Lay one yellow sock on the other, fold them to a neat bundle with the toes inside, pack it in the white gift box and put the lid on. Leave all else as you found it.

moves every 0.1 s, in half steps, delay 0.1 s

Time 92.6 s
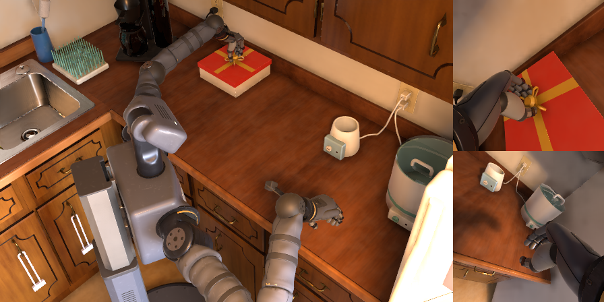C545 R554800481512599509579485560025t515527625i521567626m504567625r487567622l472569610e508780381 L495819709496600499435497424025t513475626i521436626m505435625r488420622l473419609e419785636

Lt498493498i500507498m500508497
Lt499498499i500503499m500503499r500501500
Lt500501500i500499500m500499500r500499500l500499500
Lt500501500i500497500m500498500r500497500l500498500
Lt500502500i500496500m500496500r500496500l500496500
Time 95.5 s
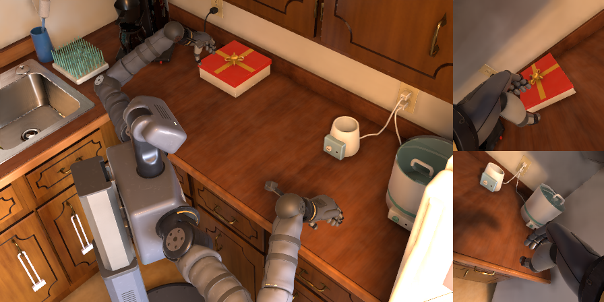C545 R554800481512599509579485560025t515527625i521567626m504567625r487567622l472569610e507780381 L467797680510599512436516424060t515491625i522416626m504416626r488415621l473413609e379790626

hold
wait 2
L501498496
hold
hold
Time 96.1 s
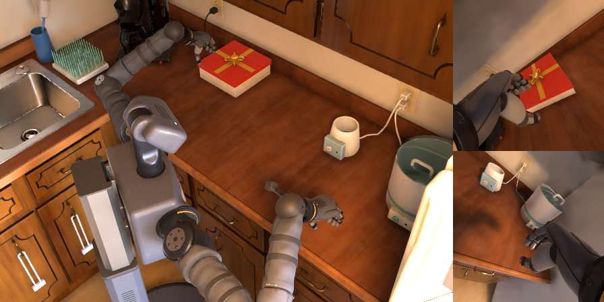C545 R554800481512599509579485560025t515527625i521567626m504567625r487567622l472569610e507780381 L467797680510599512436515424060t515491625i522416626m504416626r488415621l473413609e379790626

hold
hold
hold
hold
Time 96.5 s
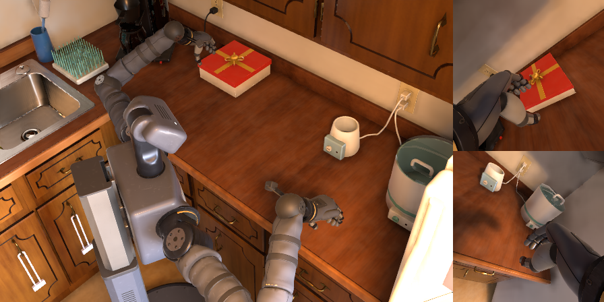C545 R554800481512599509579485560025t515527625i521567626m504567625r487567622l472569610e507780381 L467797680510599512436515424060t515491625i522416626m504416626r488415621l473413609e379790626

hold
hold
